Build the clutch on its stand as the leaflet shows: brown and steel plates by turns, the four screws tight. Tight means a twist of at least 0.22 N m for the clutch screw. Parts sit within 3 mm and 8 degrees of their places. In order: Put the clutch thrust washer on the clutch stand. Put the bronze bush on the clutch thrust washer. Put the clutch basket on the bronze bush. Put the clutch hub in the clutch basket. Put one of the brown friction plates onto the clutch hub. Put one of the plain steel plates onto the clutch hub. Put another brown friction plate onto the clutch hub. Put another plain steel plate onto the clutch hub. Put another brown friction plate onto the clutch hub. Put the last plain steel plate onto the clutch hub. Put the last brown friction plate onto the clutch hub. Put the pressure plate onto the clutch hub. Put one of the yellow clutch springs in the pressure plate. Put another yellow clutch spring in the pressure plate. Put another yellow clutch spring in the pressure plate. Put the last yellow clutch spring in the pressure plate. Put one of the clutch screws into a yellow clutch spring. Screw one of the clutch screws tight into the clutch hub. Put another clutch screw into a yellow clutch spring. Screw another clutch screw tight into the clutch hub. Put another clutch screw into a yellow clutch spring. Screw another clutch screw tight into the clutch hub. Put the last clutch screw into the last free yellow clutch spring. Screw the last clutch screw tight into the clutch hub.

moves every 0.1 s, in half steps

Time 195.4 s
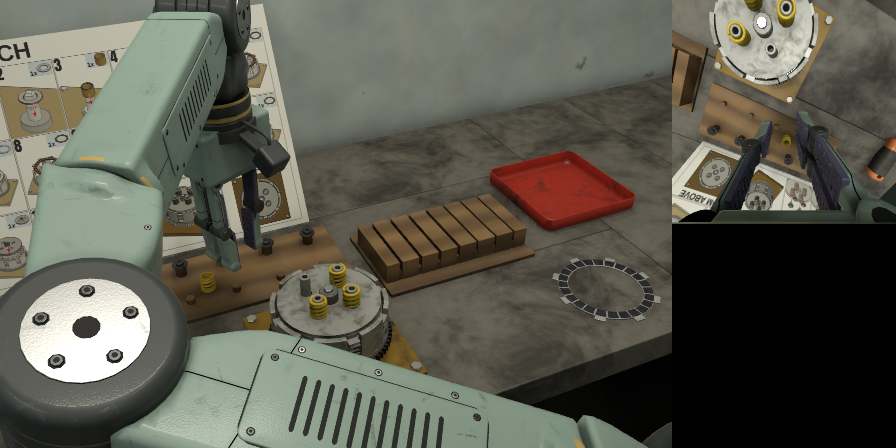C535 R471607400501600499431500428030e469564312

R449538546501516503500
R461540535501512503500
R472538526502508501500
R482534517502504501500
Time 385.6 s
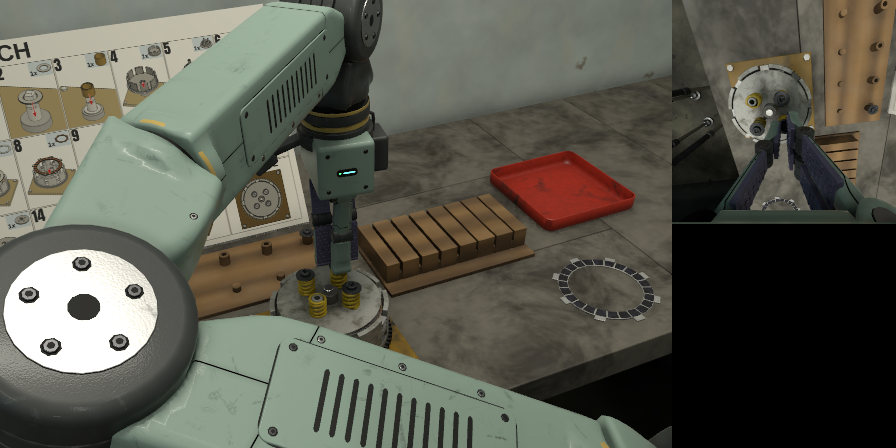C535 R500604389500600501481499598007e471554303

R498504499498598499500e485544514
R498504499500606500500
R501504498500608500500e494520506
R501504498499610502500e499506502
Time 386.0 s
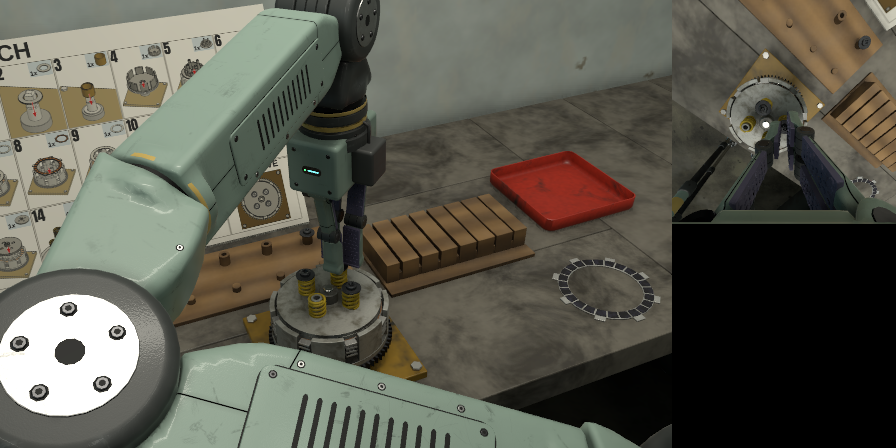C535 R499604389501600500554499584007e469561305

R500504500500608500500e499506502
R498504499500608500500e500500500
R500504500500608500500
R500504500500610500500e501496498
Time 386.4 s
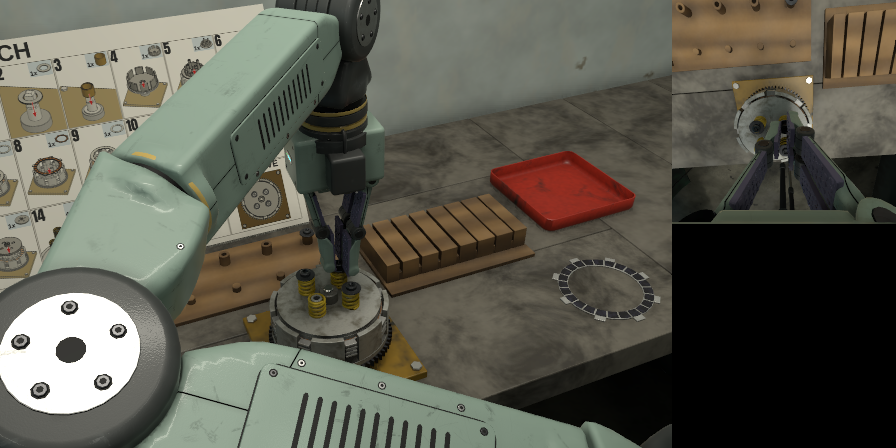C535 R499604389500600500598500520007e469562306

R500504500500608500500
R501504498500608500500e501500498
R501504498500610500500e501496498
R501504498500610500500e497502501
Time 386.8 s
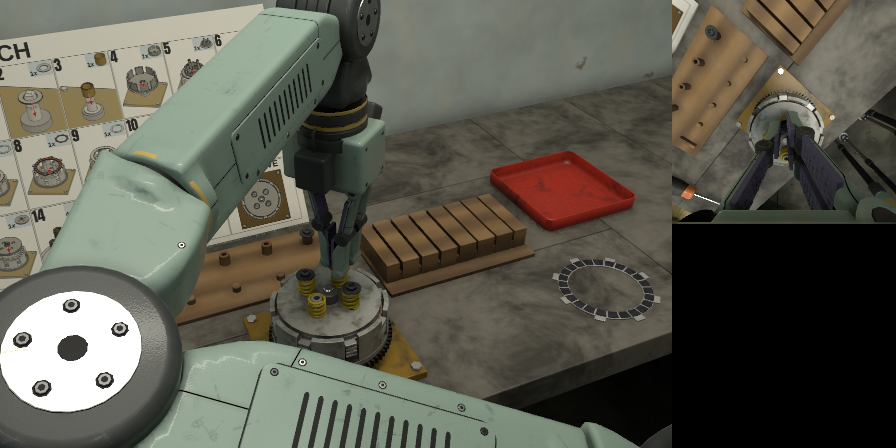C535 R500604389500600500583500444007e469561306

R500504500500610500500e500498500
R500502500500608500500
R501502498500612500500e501498498
R501502498500608500500e501500498
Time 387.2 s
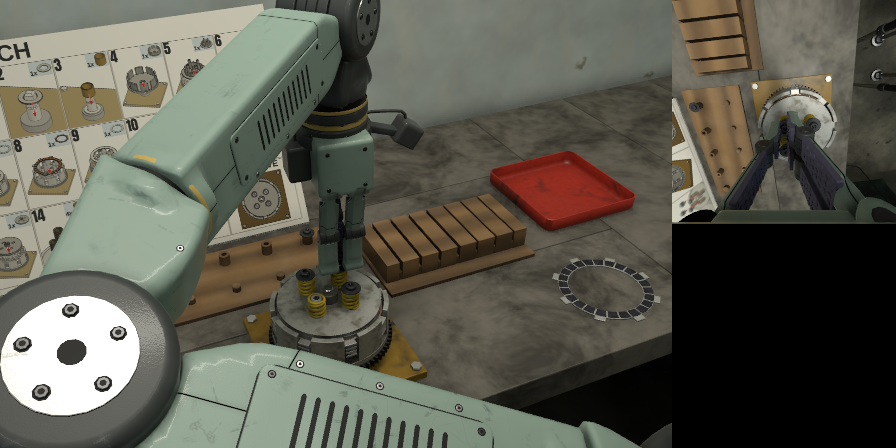C535 R500604389501600500517500402007e469561306

R501502498500608500500e501498498
R501502498500610500500e500500500
R501502498500610500500e498504499
R498502499500610500500e501498498
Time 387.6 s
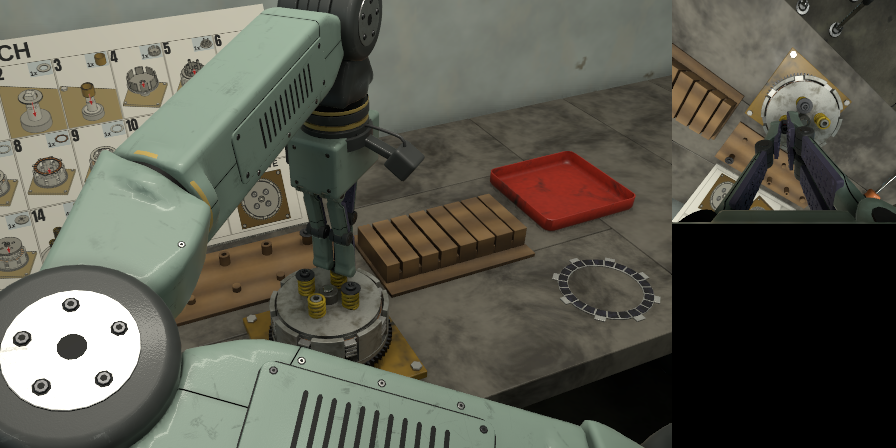C535 R500604389500600500442501419007e469562306

R498502499500610500500
R501502498500608500500e501496498
R501502498500604500500e501496498
R501502498500586500500
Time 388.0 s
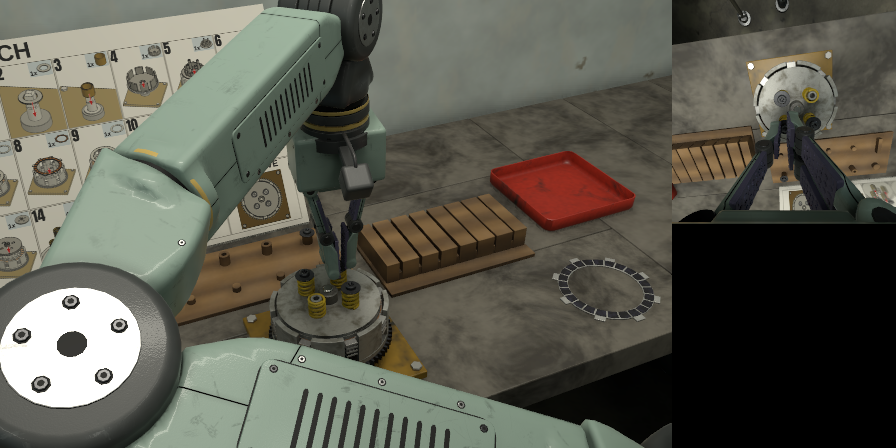C535 R500604389500600500401500484007e469561306

R500502500500566500500
R500502500500536500500
R500502500500512500500
hold
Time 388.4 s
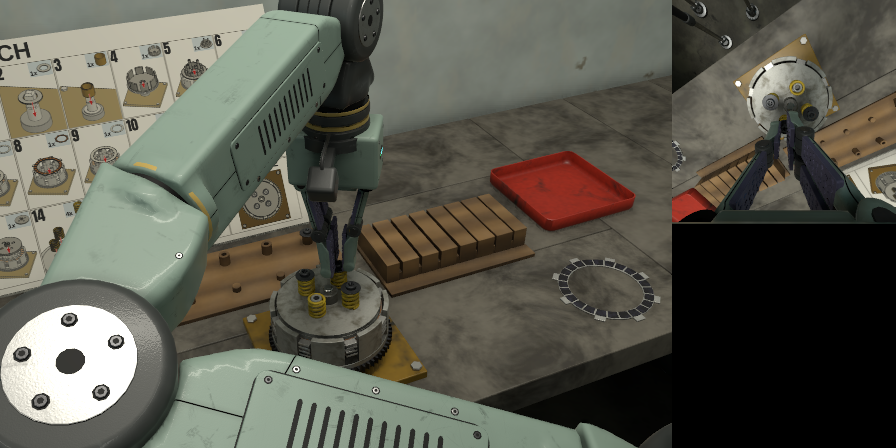C535 R500604389500600500401500516007e468564307

hold
R498498499500500500515
R498496499500500500509
R498494499
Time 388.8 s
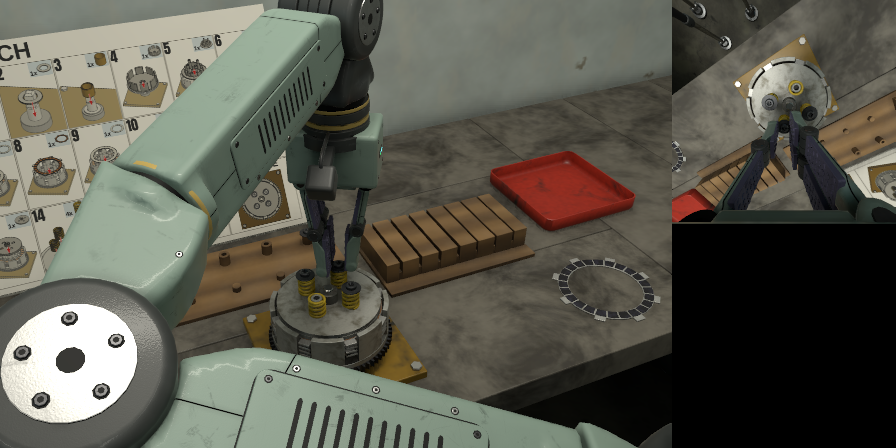C535 R500604389500600500401500516017e468564307

R500492500500494500500
R500494500500474500500
R499498502500450500500
R499500502500424500500
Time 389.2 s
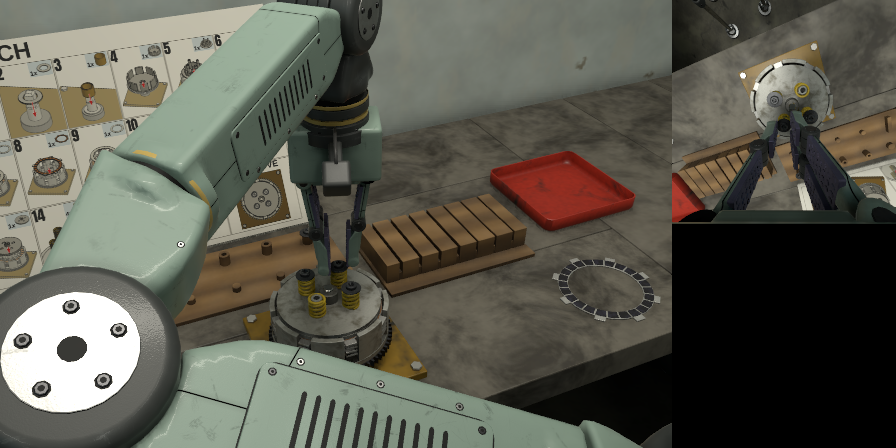C535 R499603389500600500401500490016e469562306

R499500502500402500500e511460487
R500500500500396500500
R500498500500392500500
R500500500501394498500e509478492
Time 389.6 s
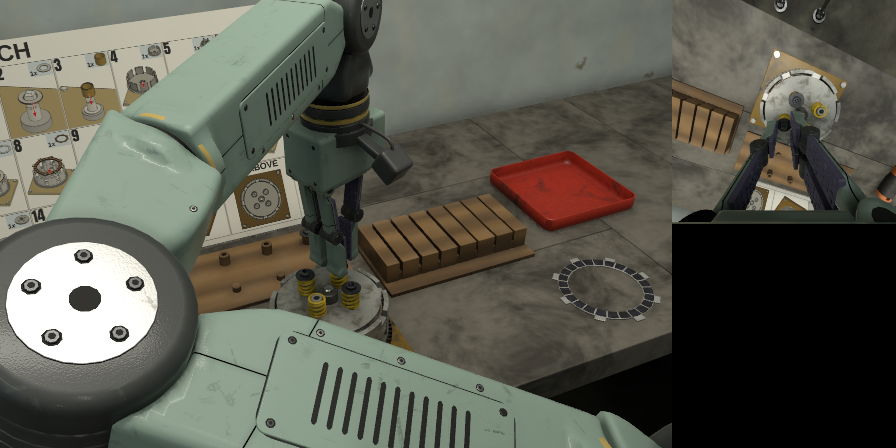C535 R500603389500600500436500423016e471553304

R500500500501392498500e504490495
R500500500500392500500e500502500
R499500502500394500500e500500500
R500500500500392500500e499504502
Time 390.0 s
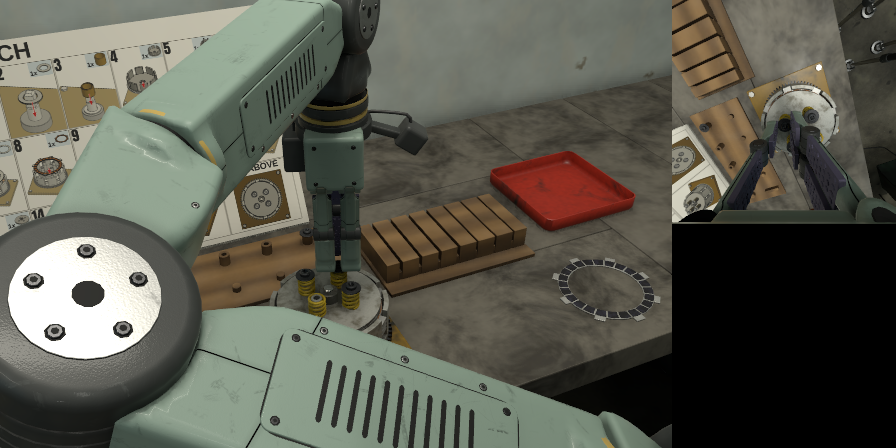C535 R500603389500600500510500401016e472552304

R498498499500394500500e500500500
R500500500500392500500e498502499
R501500498500392500500e501498498
R501502498500392500500e503492497
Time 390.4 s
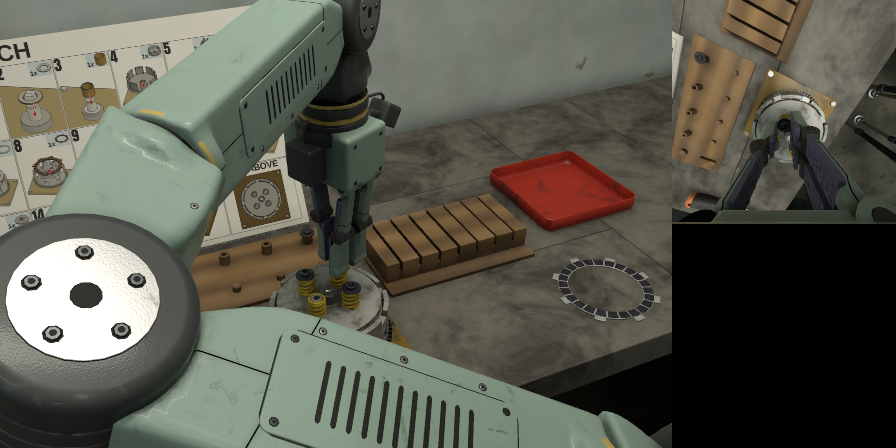C535 R500603389500600500579500439016e472552303

R498500499500394500500e501498498
R498500499500394500500e501496498
R500502500498394499500e500502500
R501500498498392499500e501498498
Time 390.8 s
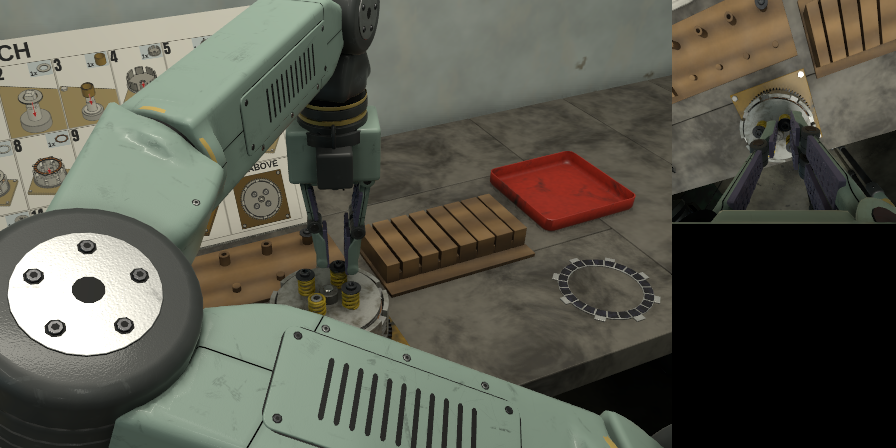C535 R499603389500600500599500513016e472551303

R500500500500394500500e499504497
R500500500500392500500e501498496
R501500498500394500500e498502499
R501500498500392500500e496508501
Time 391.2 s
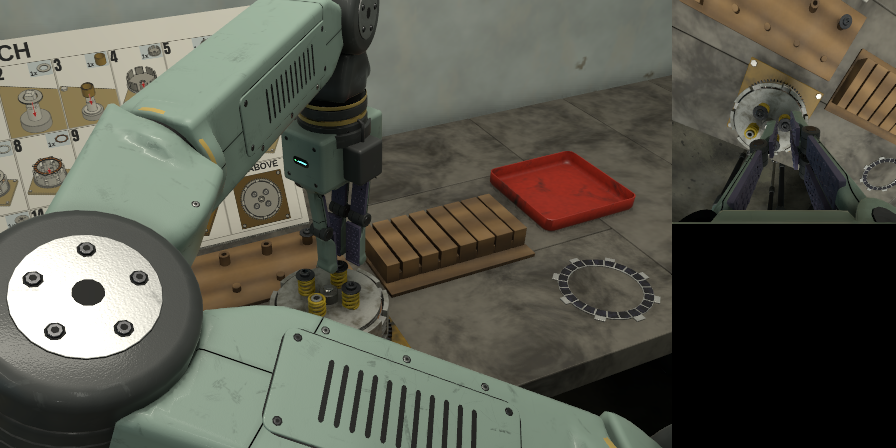C535 R499602389500600500560500580016e472552303

R500500500500392500500e497504501
R500500500500390500500e504492499
R502500501500394500500e502498501
R502500501500412500500
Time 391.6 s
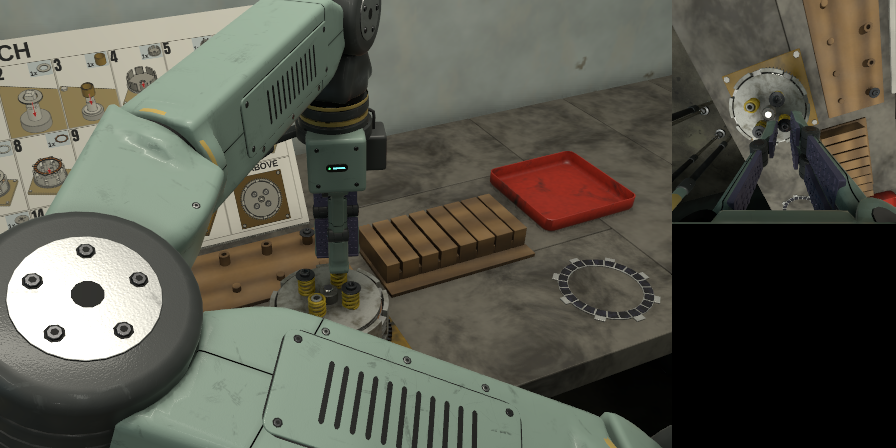C535 R499603389500600500487500599016e472552303

R500500500500436500500e499502502
R500502500500462500500e492516504
R500508500e490526505
R500506500
